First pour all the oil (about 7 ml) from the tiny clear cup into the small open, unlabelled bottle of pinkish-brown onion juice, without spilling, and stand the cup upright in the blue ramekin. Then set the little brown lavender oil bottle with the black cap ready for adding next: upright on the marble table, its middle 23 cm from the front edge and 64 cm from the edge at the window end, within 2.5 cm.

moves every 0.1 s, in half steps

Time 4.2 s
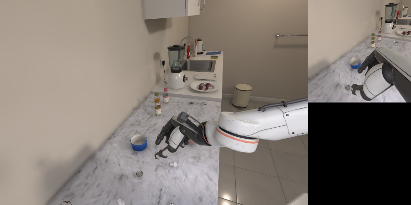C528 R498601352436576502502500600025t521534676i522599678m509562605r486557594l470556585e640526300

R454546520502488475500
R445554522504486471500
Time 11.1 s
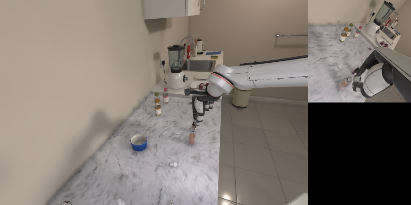C528 R546610405494600499500501600012t522542677i522586678m510564589r486561579l469559572e628525303

hold
hold
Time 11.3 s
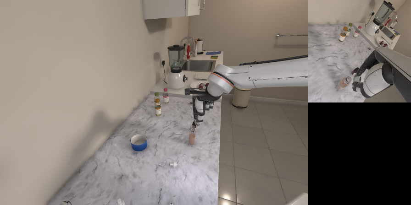C528 R546610405494600499500501600012t522542677i522586678m510564589r486561579l469559572e628525303

hold
R498506501502500493500
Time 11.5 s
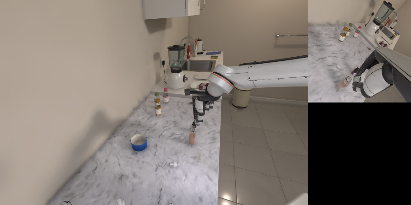C528 R546610405495600500500500600012t522542677i522586678m510564589r486561579l469559572e628525303

R497510503503500487500
R494512499500502482500
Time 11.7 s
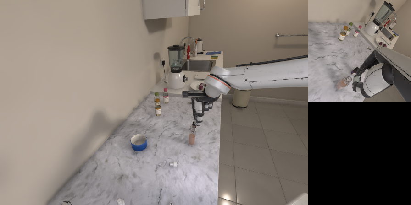C528 R546611406499600501500499600012t522542677i522586678m510564589r486561579l469559572e626525305

R494510499501502479500
R492508499501500476500
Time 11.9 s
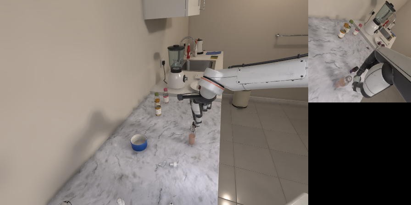C528 R546612406508600501501499600012t522542677i522586678m510564589r486561579l469559572e623526307

R493506498498500473500
R494506499500500474500
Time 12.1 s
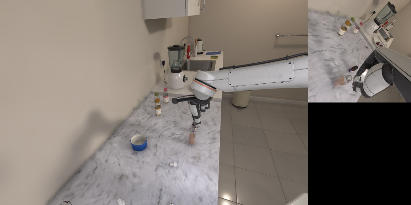C528 R545613406518598500501500600012t522542677i522586678m510564589r486561579l469559572e618526311

R494506499501498476500
R494504499499500477500
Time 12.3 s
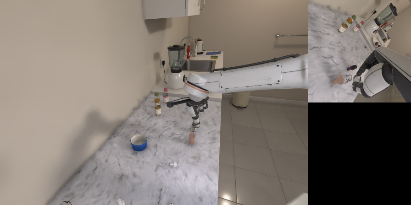C528 R545613406525597501501499600012t522542677i522586678m510564589r486561579l469559572e614527313

R494504499499500477500
R494504499501500479500
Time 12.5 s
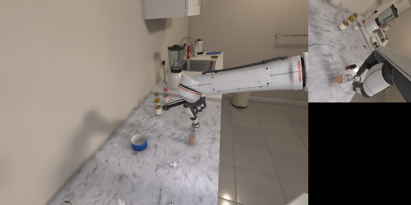C528 R545614406533594500501500600012t522542677i522586678m510564589r486561579l469559572e610528316

R496502498501500479500
R496502498501500479500
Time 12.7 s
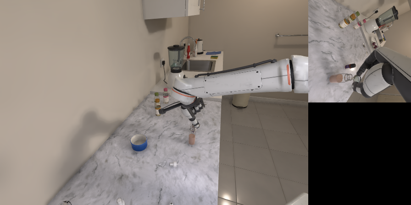C528 R544614406542591500501499600012t522542677i522586678m510564589r486561579l469559572e606530318

R496504498499500477500t501511497i501491498
R494504499499500477500
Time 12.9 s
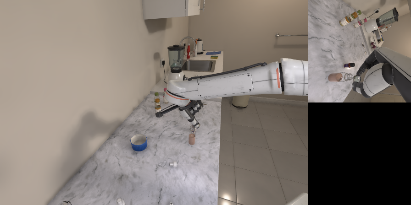C528 R544614405550587500501499600012t522542677i522586678m510564589r486561579l469559572e601531319

R496504501499500477500
R497502500501500479500
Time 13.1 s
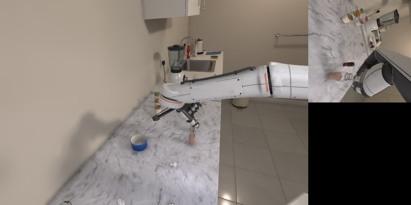C528 R543614406557582500501500600011t522543676i522587679m510564589r486561579l469559572e597533321

R496504498501500479500
R496504498499500477500
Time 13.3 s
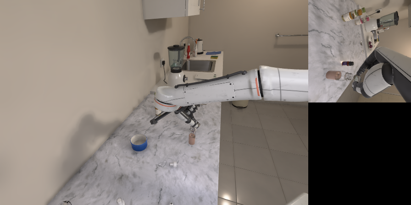C528 R543614406563577500500499600011t522543676i522587679m510564589r486561579l469559572e593535323

R497504500499500477500
R497504500499500477500
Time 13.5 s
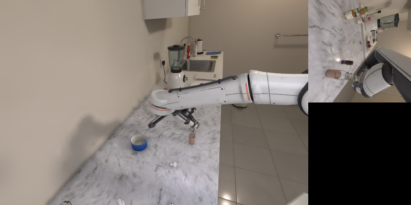C528 R543615406570572500500500600011t522543676i522587679m510564589r486561579l469559572e589538325

R496504498501500479500
R496502498501500479500
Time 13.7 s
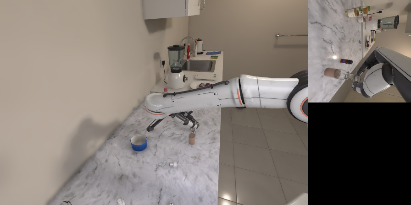C528 R542615406575566500500500600011t522543676i522587679m510564589r486561579l469559572e585540326

R497502500499500477500
R497504500499500477500
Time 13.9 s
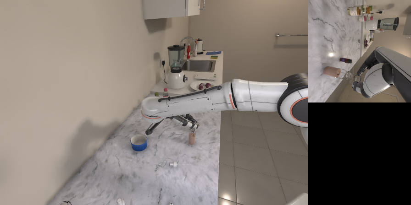C528 R542615406581559500500500600011t522543676i522587679m510564589r486561579l469559572e581543327

R496504498499500477500
R497502497501500479500
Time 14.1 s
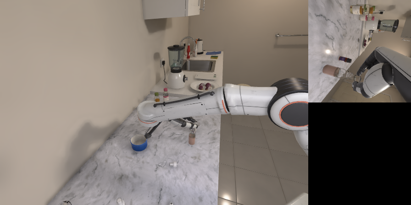C528 R541615406585552500500500600011t522543676i522587679m510564589r486561579l469559572e577546328

R499504498501500479500
R497504500500500474500
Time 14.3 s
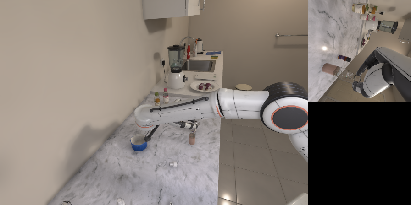C528 R541615406589545500500500600011t522543676i522587679m510564589r486561579l469559572e574549329

R497506500500500472500
R496508498501500470500
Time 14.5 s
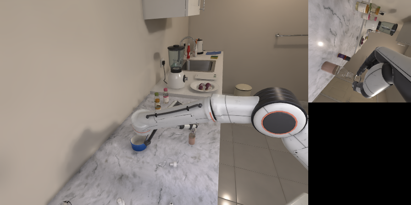C528 R541615406593536500500500600011t522543676i522587679m510564589r486561579l469559572e570553331

R497506497500500469500
R499506498500500469500
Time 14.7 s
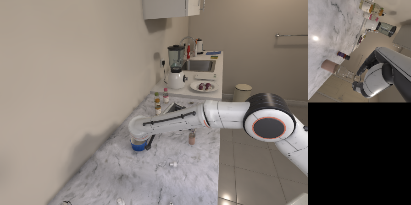C528 R540615406597525500500500600011t522543676i522587679m510564589r486561579l469559572e567557332

R500506500500500472500
R500506500499500480500
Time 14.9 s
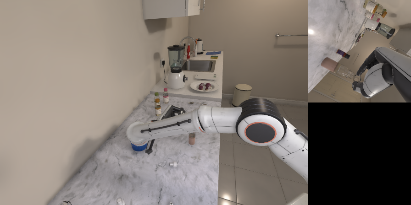C528 R540615406599514500500500600011t522543676i522587679m510564589r486561579l469559572e564561333

R502502499500500487500
R503500500501500492500
